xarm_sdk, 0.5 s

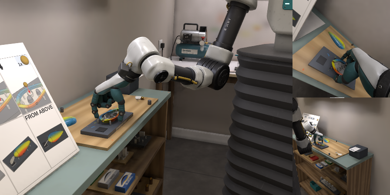R 460 -378 39, -3 -1 -100, 43 -90 -1, 42, tips 15 8 124, 15 85 125, 6 43 73, -10 41 63, -22 40 56. Base. Camera 1009 275 352, -71 -65 -28, -68 73 3
arm.set_servo_cartesian([460.3, -378.4, 39.2, -179.5, 1.9, 25.2])
arm.set_gripper_position(368)
arm.move_thumb(14.9, 7.8, 124.2)
arm.move_index(14.8, 85.3, 125.1)
arm.move_middle(6.1, 43.4, 73.2)
arm.move_ring(-10.2, 41.4, 62.9)
arm.move_little(-22.0, 39.8, 56.4)
base.move(0.0, 0.0, 0.0)

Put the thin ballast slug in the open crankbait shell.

arm.set_servo_cartesian([459.9, -378.7, 55.3, -179.5, 1.9, 25.2])
arm.set_gripper_position(369)
arm.move_thumb(14.9, 7.5, 124.2)
arm.move_index(14.9, 85.9, 125.1)
arm.move_middle(6.1, 43.6, 73.5)
arm.move_ring(-10.2, 40.0, 65.8)
arm.move_little(-20.9, 38.7, 59.8)
base.move(-0.1, 0.0, 0.0)
